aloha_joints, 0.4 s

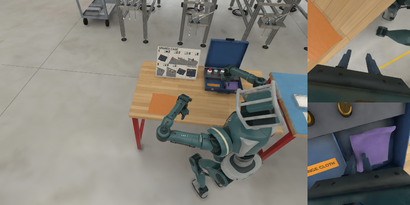R joints 85 42 -97 53 84 -90 46, 557 -431 29, -14 -20 -97, -56 -79 24, 20. L joints 94 56 -89 118 94 -93 -27, 399 223 127, 0 0 -100, -100 -3 0, 45. Torso joints 331. Base. Camera -191 758 1272, 55 -28 -79, -45 -89 0
[1.640, 0.985, -1.557, 2.053, 1.641, -1.615, -0.470, 0.41, 1.490, 0.739, -1.700, 0.923, 1.464, -1.565, 0.810, 0.18, 0.331, 0.000, 0.000, 0.000]

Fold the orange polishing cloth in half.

[1.640, 0.985, -1.556, 2.053, 1.641, -1.615, -0.470, 0.41, 1.478, 0.842, -1.605, 1.010, 1.549, -1.482, 0.783, 0.24, 0.331, 0.000, 0.000, 0.000]
